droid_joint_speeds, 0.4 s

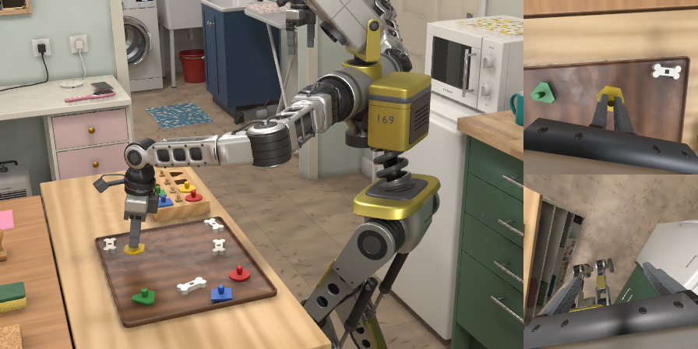R joints 125 57 -90 100 116 -115 49, 378 -278 347, 0 0 -100, 0 -100 0, 110. L joints 87 103 -95 91 -94 73 25, 308 616 77, 14 10 -99, 58 -81 0, 12. Torso joints 369. Base. Camera -745 1698 800, 51 -78 -36, -84 -54 -3

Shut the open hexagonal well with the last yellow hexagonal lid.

[0.00, 0.00, 0.00, 0.00, 0.00, 0.00, 0.00, 0.00, -0.02, -0.54, 0.13, 0.33, -0.20, 0.21, 1.06, 1.00, -0.001, 0.000, 0.000, 0.000]
